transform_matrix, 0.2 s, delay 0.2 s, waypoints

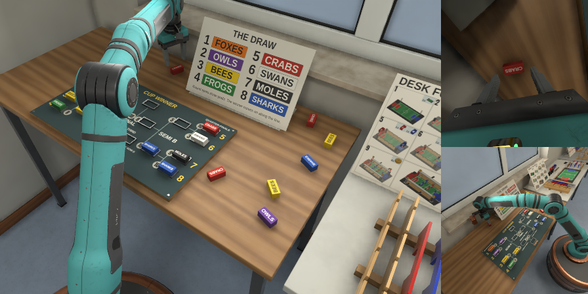R 792 567 859, 0 0 -100, -99 11 0, 66. Camera 108 -400 1556, 49 51 -71, 72 -69 0
matrix: -0.114 -0.993 -0.002 0.792 -0.993 0.114 0.000 0.567 0.000 0.002 -1.000 0.859; gripper: 0.066

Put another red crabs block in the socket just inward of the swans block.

matrix: -0.116 -0.993 0.004 0.794 -0.993 0.116 0.000 0.566 0.000 -0.004 -1.000 0.852
